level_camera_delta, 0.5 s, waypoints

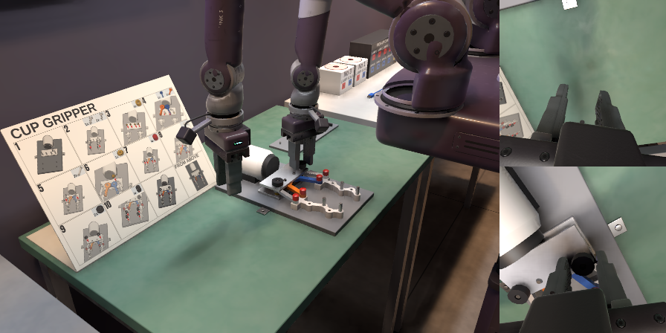R 117 507 975, -1 100 0, 84 0 54, 33. L -53 440 756, 0 100 0, 50 0 -87, 37. Base. Camera 571, -1 47 88, 100 2 0

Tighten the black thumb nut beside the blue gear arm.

R500500500501374500500 L500500500500500500500 B500500500
